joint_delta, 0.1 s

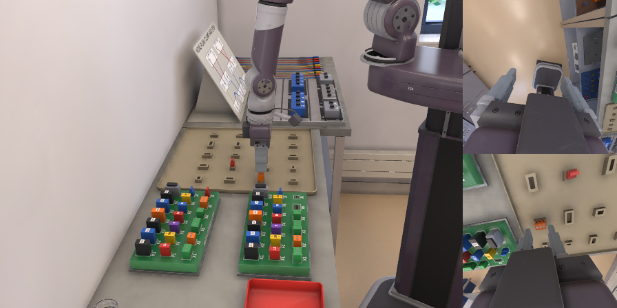R joints 39 36 40 95 1 10 21, 325 -399 65, 0 0 -100, -87 -49 0, 34. L joints 1 37 24 76 0 44 -1, 523 195 194, 0 0 -100, 0 -100 0, 94. Torso joints 831. Base. Camera 1205 176 644, -70 -54 -46, -59 81 -4

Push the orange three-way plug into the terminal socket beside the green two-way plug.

R500504501496487498513500 L500499500501500500500500 B500500500
